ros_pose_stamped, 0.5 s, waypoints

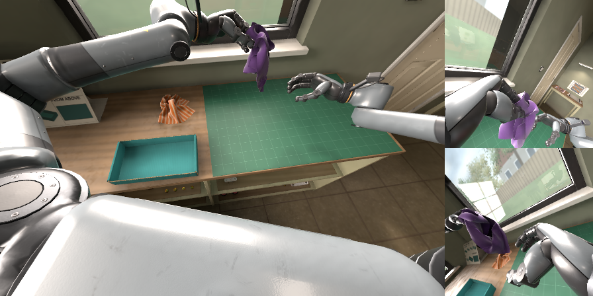R 590 -167 1060, -33 90 -30, 94 35 3, 52, tips 17 13 123, 27 81 125, 6 81 124, -16 81 121. L 599 14 1202, -7 -90 -44, -99 11 -8, 0, tips 15 -42 124, 24 -54 126, 6 -46 124, -13 -48 121. Base. Head 10 60. Camera 116 12 1415, 49 9 -87, 17 -98 0
right_pose: {position: {x: 0.5902, y: -0.1673, z: 1.0603}, orientation: {x: -0.451, y: -0.668, z: -0.347, w: 0.479}}
right_gripper: {position: 0.0516}
right_thumb: {thumb_x: 0.0168, thumb_y: 0.0127, thumb_z: 0.1232}
right_index: {index_x: 0.0266, index_y: 0.0807, index_z: 0.1245}
right_middle: {middle_x: 0.0056, middle_y: 0.0808, middle_z: 0.1245}
right_ring: {ring_x: -0.0157, ring_y: 0.0814, ring_z: 0.1207}
left_pose: {position: {x: 0.5985, y: 0.0138, z: 1.2018}, orientation: {x: 0.550, y: -0.645, z: 0.378, w: 0.373}}
left_gripper: {position: 0.0000}
left_thumb: {thumb_x: 0.0154, thumb_y: -0.0417, thumb_z: 0.1242}
left_index: {index_x: 0.0241, index_y: -0.0540, index_z: 0.1259}
left_middle: {middle_x: 0.0056, middle_y: -0.0463, middle_z: 0.1240}
left_ring: {ring_x: -0.0126, ring_y: -0.0476, ring_z: 0.1207}
base: {forward: 0.0000, left: 0.0000, turn_left: 0.000}
head: {pan: 0.175, tilt: 1.048}

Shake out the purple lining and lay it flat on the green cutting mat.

right_pose: {position: {x: 0.6038, y: -0.1361, z: 1.0587}, orientation: {x: -0.403, y: -0.674, z: -0.324, w: 0.527}}
right_gripper: {position: 0.0519}
right_thumb: {thumb_x: 0.0169, thumb_y: 0.0124, thumb_z: 0.1232}
right_index: {index_x: 0.0263, index_y: 0.0810, index_z: 0.1245}
right_middle: {middle_x: 0.0056, middle_y: 0.0808, middle_z: 0.1244}
right_ring: {ring_x: -0.0153, ring_y: 0.0816, ring_z: 0.1207}
left_pose: {position: {x: 0.5915, y: 0.0148, z: 1.2062}, orientation: {x: 0.499, y: -0.692, z: 0.342, w: 0.395}}
left_thumb: {thumb_x: 0.0187, thumb_y: -0.0594, thumb_z: 0.1175}
left_index: {index_x: 0.0230, index_y: -0.0415, index_z: 0.1218}
left_middle: {middle_x: 0.0056, middle_y: -0.0432, middle_z: 0.1222}
left_ring: {ring_x: -0.0131, ring_y: -0.0475, ring_z: 0.1208}
base: {forward: 0.0001, left: 0.0000, turn_left: 0.000}
head: {pan: 0.172, tilt: 1.046}
